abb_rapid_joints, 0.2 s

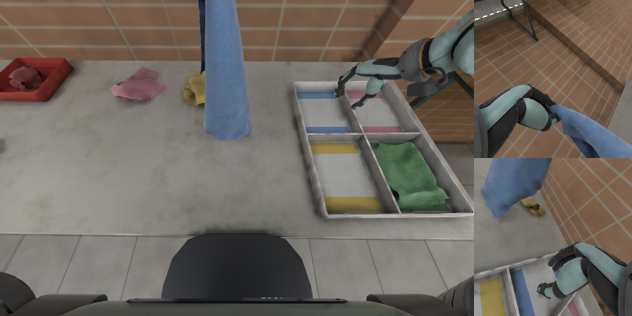R joints 79 98 -56 121 110 -62 35, 504 -276 162, 0 0 -100, 86 50 0, 35, tips 12 16 105, 18 63 106, 4 63 105. L joints 133 73 -77 116 81 -59 82, 536 46 421, 53 -31 -79, -69 39 -61, 0, tips 13 -39 102, 18 -49 105, 3 -43 103. Torso joints 156. Base. Head 0 49. Camera 193 -1 447, 46 0 -89, 0 -100 0
T_ROB_R: MoveAbsJ [79.4,97.7,-56.3,120.8,109.8,-62.0,34.6], vmax, fine, tool0;
T_ROB_R: g_MoveTo 34.9;
T_ROB_R: Set_thumb [12.4,15.7,104.8];
T_ROB_R: Set_index [17.8,63.2,105.5];
T_ROB_R: Set_middle [3.7,63.2,105.2];
T_ROB_L: MoveAbsJ [132.8,73.3,-77.3,116.5,81.2,-58.8,81.9], vmax, fine, tool0;
T_ROB_L: g_MoveTo 0.0;
T_ROB_L: Set_thumb [13.2,-39.1,101.9];
T_ROB_L: Set_index [17.5,-49.3,105.0];
T_ROB_L: Set_middle [3.4,-42.7,102.5];
Set_torso [155.7];
Set_base [0.0,0.0,0.0];
Set_head [0.0,48.7];

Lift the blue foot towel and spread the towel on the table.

T_ROB_R: g_MoveTo 35.2;
T_ROB_R: Set_thumb [12.5,16.0,104.8];
T_ROB_R: Set_index [17.7,62.5,105.5];
T_ROB_R: Set_middle [3.7,62.8,105.2];
T_ROB_L: Set_thumb [14.7,-49.2,97.3];
T_ROB_L: Set_index [16.8,-37.0,100.0];
T_ROB_L: Set_middle [3.5,-42.7,103.1];
Set_base [0.0,0.1,0.0];
